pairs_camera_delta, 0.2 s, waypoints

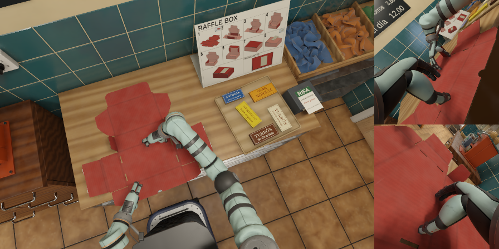R -134 81 1012, 0 31 95, -98 18 -6, 71, tips 13 -2 105, 18 81 106, 3 81 105. L -191 267 902, 7 -10 99, -19 97 12, 40, tips 13 -13 105, 17 -65 105, 3 -66 105. Base. Camera 1010, 1 -30 -95

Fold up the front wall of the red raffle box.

R: position x=-1 y=+3 z=+13 rotation rx=+0.4 ry=-0.3 rz=+0.4 grip=-1 thumb thumb_x=+0 thumb_y=+0 thumb_z=+0 index index_x=+0 index_y=+0 index_z=+0 middle middle_x=+0 middle_y=+0 middle_z=+0 | L: position x=+36 y=+6 z=+10 rotation rx=+4.0 ry=-1.8 rz=-7.5 grip=-4 thumb thumb_x=+0 thumb_y=-1 thumb_z=+0 index index_x=+0 index_y=+0 index_z=+0 middle middle_x=+0 middle_y=+1 middle_z=+0 | base forward=+0 left=+0 turn_left=+0.0
